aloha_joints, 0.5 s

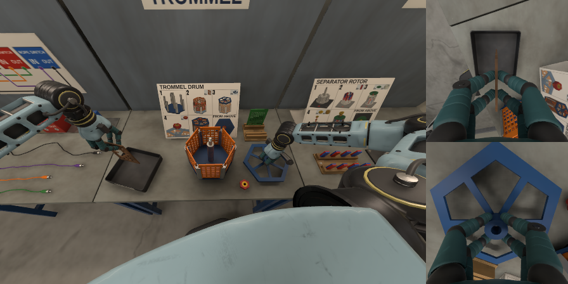R joints 61 83 -102 111 69 -54 -66, 335 -389 52, 0 0 -100, -20 98 0, 12, tips 19 -15 130, 19 13 130, -19 12 130, -19 -15 131. L joints 83 48 -87 90 -94 88 8, 521 238 241, 0 0 -100, 83 -56 0, 0, tips 19 6 131, 19 -8 130, -19 -8 130, -19 6 130. Torso joints 827. Base. Camera 121 -25 694, 52 -18 -83, -33 -94 0
[1.457, 0.842, -1.514, 1.575, -1.647, 1.541, 0.137, 0.00, 0.019, 0.006, 0.131, 0.019, -0.008, 0.130, -0.019, -0.008, 0.130, -0.019, 0.006, 0.130, 1.069, 1.454, -1.785, 1.941, 1.202, -0.936, -1.156, 0.11, 0.019, -0.015, 0.130, 0.019, 0.013, 0.130, -0.019, 0.012, 0.130, -0.019, -0.015, 0.131, 0.827, 0.000, 0.000, 0.000]

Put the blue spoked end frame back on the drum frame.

[1.457, 0.842, -1.514, 1.575, -1.647, 1.540, 0.137, 0.00, 0.019, -0.008, 0.124, 0.019, 0.017, 0.116, -0.019, 0.015, 0.116, -0.019, -0.015, 0.118, 1.152, 1.589, -1.678, 2.100, 1.290, -1.114, -1.196, 0.00, 0.018, 0.006, 0.120, 0.019, -0.022, 0.108, -0.019, -0.019, 0.110, -0.019, 0.019, 0.110, 0.827, 0.000, 0.000, 0.000]
